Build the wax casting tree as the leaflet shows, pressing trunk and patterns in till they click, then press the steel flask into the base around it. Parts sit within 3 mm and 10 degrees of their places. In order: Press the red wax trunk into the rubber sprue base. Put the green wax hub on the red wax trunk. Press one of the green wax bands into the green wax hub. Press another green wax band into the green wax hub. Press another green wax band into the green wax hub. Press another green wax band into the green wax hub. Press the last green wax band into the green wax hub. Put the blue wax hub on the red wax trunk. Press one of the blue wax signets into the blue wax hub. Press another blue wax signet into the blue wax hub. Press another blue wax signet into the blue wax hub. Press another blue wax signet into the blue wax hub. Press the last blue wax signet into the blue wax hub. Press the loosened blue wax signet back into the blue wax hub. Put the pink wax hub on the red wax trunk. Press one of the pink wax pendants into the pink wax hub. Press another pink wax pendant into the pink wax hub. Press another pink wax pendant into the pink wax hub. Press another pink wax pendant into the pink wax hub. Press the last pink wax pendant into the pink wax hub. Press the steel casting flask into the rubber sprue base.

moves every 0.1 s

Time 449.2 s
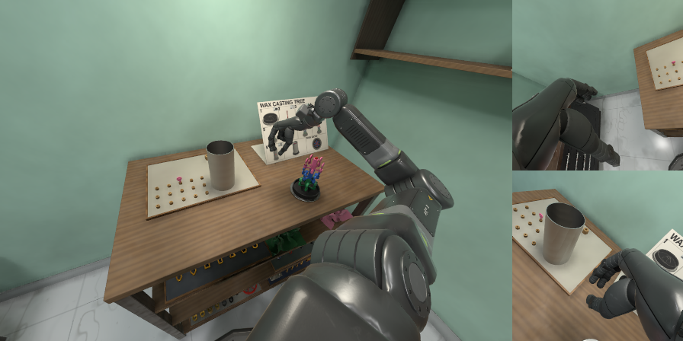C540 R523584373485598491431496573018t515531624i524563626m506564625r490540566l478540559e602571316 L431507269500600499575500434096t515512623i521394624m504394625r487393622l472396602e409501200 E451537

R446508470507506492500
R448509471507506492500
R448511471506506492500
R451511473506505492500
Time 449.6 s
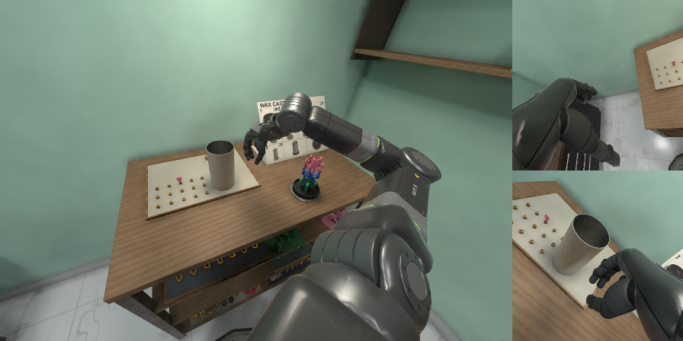C540 R502587363497600501437497577018t515531624i524563626m506564625r490540566l478540559e595562326 L431507269500600499575500434096t515512623i521394624m504394625r487393622l472396602e409501200 E451537

R467508481504503495500
R487503491
hold
hold
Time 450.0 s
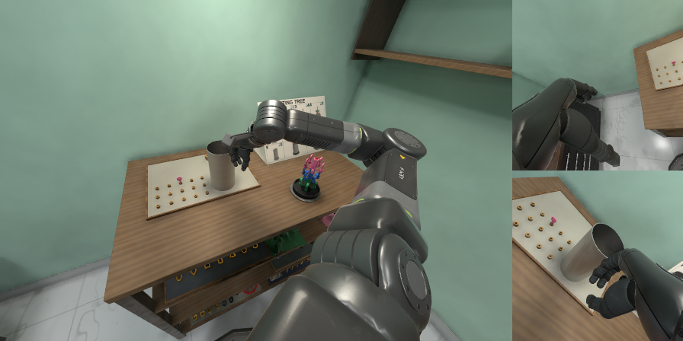C540 R494590359501600505439497579018t515531624i524563626m506564625r490540566l478540559e588555331 L431507269500600499575500434096t515512623i521394624m504394625r487393622l472396602e409500200 E451537

hold
R489501494501501499500
R477504489502502497500
R463504484503503495500e453461524
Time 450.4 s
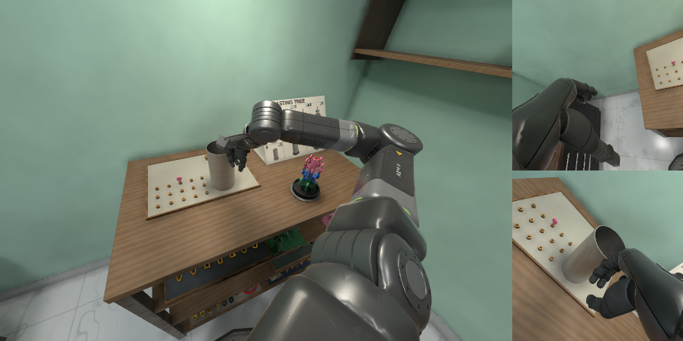C540 R490590357503600506440497580018t515531624i524563626m506564625r490540566l478540559e584552334 L431507269500600499575500434096t515512623i521394624m504394625r487393622l472396602e409500200 E451537

R454503482504504494500
R448505486504505494500
R446510492504505493500e418455514
R447516502504504493500e417462506
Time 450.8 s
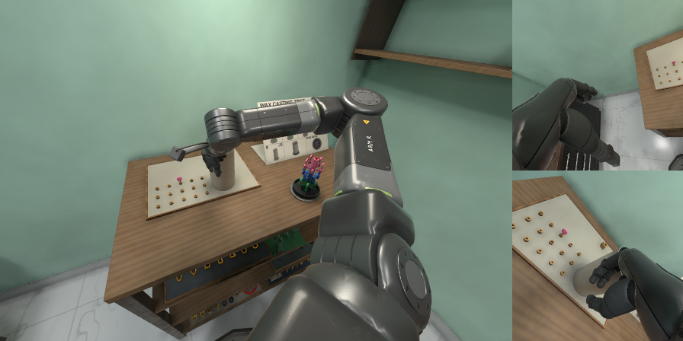C540 R472593353512599510445499583018t515531624i524563626m506564625r490540566l478540559e558534342 L431507269500600499575500434096t515512623i521394624m504394625r487393622l472396602e409500200 E451537

R452517508504504493500e424470499
R469513506503503496500
R488506502
hold
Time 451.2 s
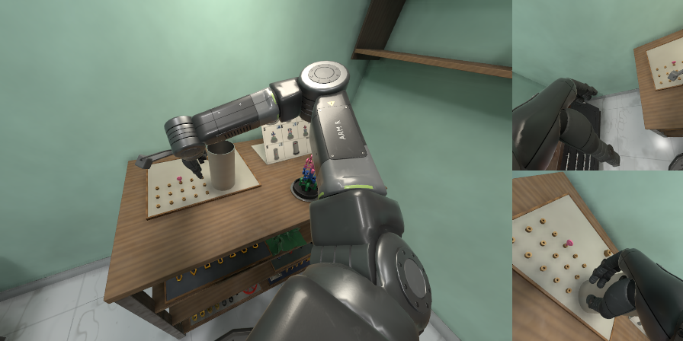C540 R459598355519597513448499585018t515531624i524563626m506564625r490540566l478540559e539526341 L431507269500600499575499434096t515512623i521394624m504394625r487393622l472396602e410500200 E451537

hold
hold
R504491497
R510481495
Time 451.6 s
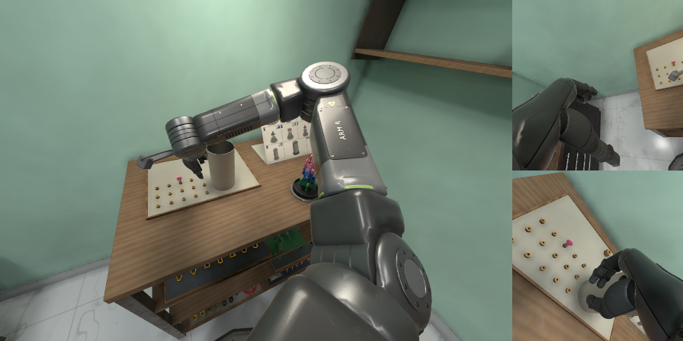C540 R459598355519597513448499585018t515531624i524563626m506564625r490540566l478540559e540526341 L431507269500600499575500434096t515512623i521394624m504394625r487393622l472396602e410500200 E451537

R517468493
R521460491
R523456490
R522458490
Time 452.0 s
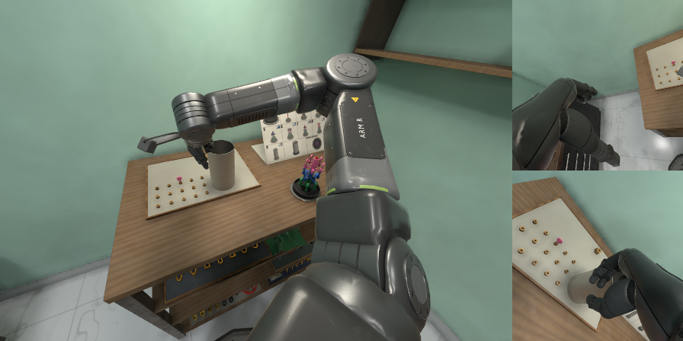C540 R467583353518597513448498585018t515531624i524563626m506564625r490540566l478540559e550522339 L431507269500600499575500434096t515512623i521394624m504394625r487393622l472396602e410500200 E451537

R518467492
R513477493e509497497
R507488496e502500500
Re497501501
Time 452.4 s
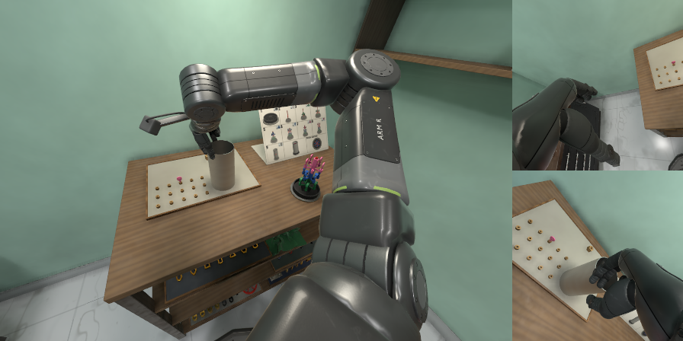C540 R472573351518597513448498585018t515531624i524563626m506564625r490540566l478540559e556520337 L431507269500600499575500434096t515512623i521394624m504394625r487393622l472396602e409500200 E451537

hold
R500500498
R500499498
R501499498
R503498501501499500500
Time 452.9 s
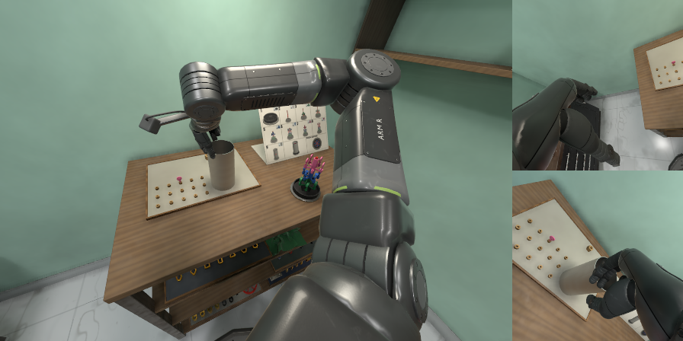C540 R472573351519597513448499585018t515531624i524563626m506564625r490540566l478540559e556520337 L431507269500600499575500434096t515512623i521394624m504394625r487393622l472396602e410500200 E451537

R508496506501499501500
R514493511502499503500e517503497
R520492515502498504500e526505495
R524491517503497505500e533508493
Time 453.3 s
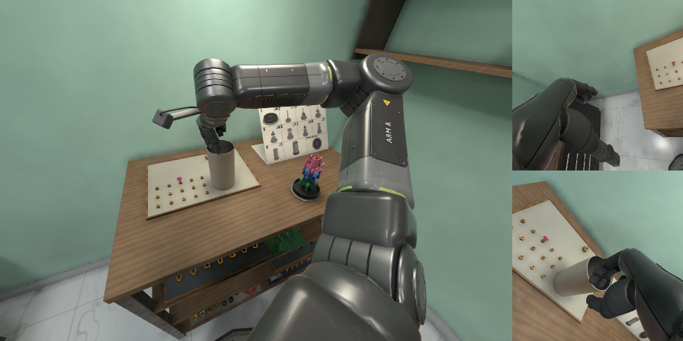C540 R477571355515598515446495584018t515531624i524563626m506564625r490540566l478540559e563522335 L431507269500600499575500434096t515512623i521394624m504394625r487393622l472396602e410500200 E451537

R527492517503495506500e537517493
R527494515503494508500e539524492
R524497513503492509500e538530492
R519500509503491510500e533535493
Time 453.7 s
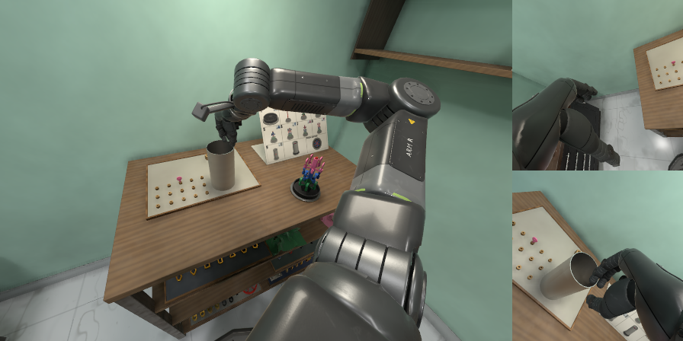C540 R486568362504598520441486579018t515531624i524563626m506564625r490540566l478540559e580532332 L431507269500600499575499434096t515512623i521394624m504394625r487393622l472396602e409500200 E451537

R513502504504489510500e528539494
R505503499504487511500e522541495
R497503495505485511500e515543497
R490502491505485511500
